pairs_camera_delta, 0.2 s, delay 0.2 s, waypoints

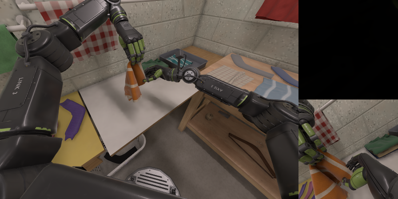R -25 -113 516, -91 38 17, -18 -73 66, 32, tips 15 24 124, 21 71 125, 4 71 125, -12 69 122, -27 71 109. L -73 -165 431, 11 76 64, -60 -46 65, 0, tips 18 -46 121, 20 -61 125, 4 -60 124, -12 -64 121, -27 -59 110. Base. Head 12 48. Camera 495, 0 -67 -74

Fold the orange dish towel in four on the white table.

R: position x=-4 y=+3 z=+2 rotation rx=+0.0 ry=+0.3 rz=+0.5 grip=+1 thumb thumb_x=+0 thumb_y=+1 thumb_z=+1 index index_x=+0 index_y=+0 index_z=+0 middle middle_x=+0 middle_y=+1 middle_z=+0 ring ring_x=+0 ring_y=+0 ring_z=+0 little little_x=+0 little_y=+0 little_z=+0 | L: position x=+0 y=+0 z=+0 rotation rx=+0.1 ry=-0.4 rz=+0.3 thumb thumb_x=-1 thumb_y=-11 thumb_z=-4 index index_x=-1 index_y=+11 index_z=-4 middle middle_x=+0 middle_y=+4 middle_z=-2 ring ring_x=+0 ring_y=+0 ring_z=+0 little little_x=-1 little_y=-1 little_z=+0 | base forward=+0 left=+0 turn_left=+0.0 | head pan=-0.6 tilt=-0.4
